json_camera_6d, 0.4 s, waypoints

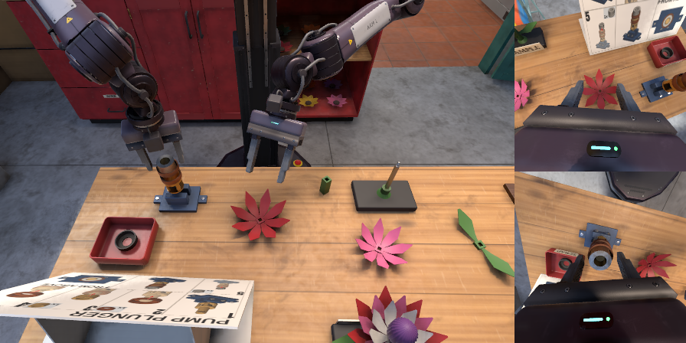R -214 -24 699, 3 63 77, 96 -24 15, 62. L 18 1 648, -24 94 23, -91 -30 29, 61. Base. Camera 678, -4 -63 -77
{"right": {"position": [-0.214, -0.024, 0.699], "rotation": [-0.280, -0.738, 0.614, 0.959, -0.238, 0.152], "gripper": 0.062}, "left": {"position": [0.018, 0.001, 0.648], "rotation": [-0.340, 0.140, -0.930, -0.909, -0.303, 0.287], "gripper": 0.061}, "base": [0.000, 0.000, 0.000]}

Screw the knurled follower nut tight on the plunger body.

{"right": {"position": [-0.215, -0.056, 0.667], "rotation": [-0.371, -0.661, 0.652, 0.928, -0.277, 0.248], "gripper": 0.062}, "left": {"position": [0.018, 0.001, 0.648], "rotation": [-0.340, 0.140, -0.930, -0.909, -0.303, 0.287], "gripper": 0.061}, "base": [0.000, 0.000, 0.000]}
